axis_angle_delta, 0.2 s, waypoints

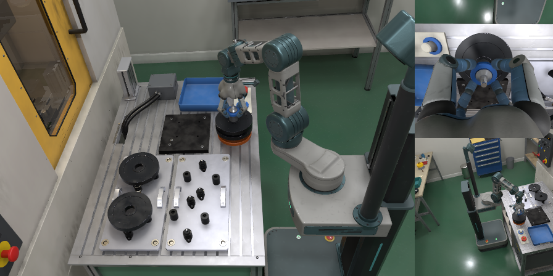R 381 -334 136, 0 0 -100, 69 72 0, 50, tips 0 -34 157, 34 0 157, 0 35 157, -35 0 157. Base. Camera 304 899 1203, 11 -70 -70, -99 -7 -9

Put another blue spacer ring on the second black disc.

position: -0.1 0.1 -1.1; rotation: -0.65 -0.05 0.76 0.6; gripper: 3.6; thumb: 0.0 1.1 -0.4; index: -1.7 0.0 -0.6; middle: 0.0 -1.8 -0.7; ring: 1.8 0.0 -0.7
base: 0.0 0.0 0.0
